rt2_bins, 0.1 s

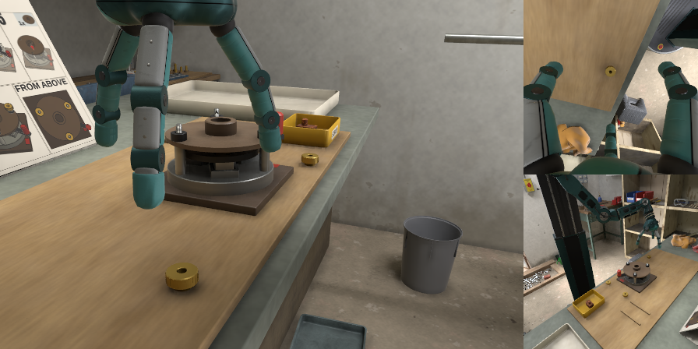R 278 459 140, 0 0 -100, -99 -11 0, 148, tips 0 -84 152, 73 42 153, -72 42 153. Base. Camera 21 681 237, 58 -74 -34, -78 -62 2

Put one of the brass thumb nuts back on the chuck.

0 128 128 123 128 128 132 33 128 129 128 126 127 128 130 127 128 128 128 128
